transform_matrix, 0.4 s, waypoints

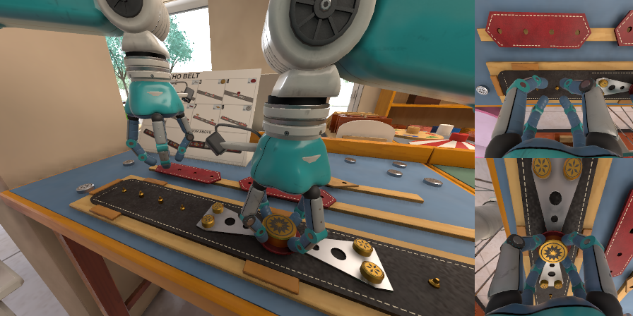R 337 -6 894, 0 0 -100, 61 -79 0, 37, tips 0 -26 123, 25 0 123, 0 24 123, -26 0 122. L 409 201 948, 0 0 -100, 57 -82 0, 30, tips 0 22 123, 22 0 123, 0 -22 123, -22 0 124. Base. Camera 168 18 1059, 91 18 -38, 19 -98 0
right matrix: 0.791 0.612 0.000 0.337 0.612 -0.791 -0.003 -0.006 -0.002 0.002 -1.000 0.894; gripper: 0.037; thumb: 0.000 -0.026 0.123; index: 0.025 0.000 0.123; middle: 0.000 0.024 0.123; ring: -0.026 0.000 0.122
left matrix: 0.820 0.572 -0.001 0.409 0.572 -0.820 0.001 0.201 0.000 -0.001 -1.000 0.948; gripper: 0.030; thumb: 0.000 0.022 0.123; index: 0.022 0.000 0.123; middle: 0.000 -0.022 0.123; ring: -0.022 0.000 0.124
base: 0.000 0.000 0.000

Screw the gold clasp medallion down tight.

right matrix: 0.898 0.440 -0.001 0.336 0.440 -0.898 -0.002 -0.005 -0.001 0.001 -1.000 0.895; gripper: 0.022; thumb: 0.000 -0.008 0.115; index: 0.000 0.002 0.111; middle: 0.000 -0.003 0.109; ring: -0.001 0.002 0.110
left matrix: 0.820 0.572 0.000 0.408 0.572 -0.820 0.000 0.201 0.000 -0.001 -1.000 0.947; thumb: 0.000 0.021 0.123; middle: 0.000 -0.021 0.123; ring: -0.022 0.000 0.123
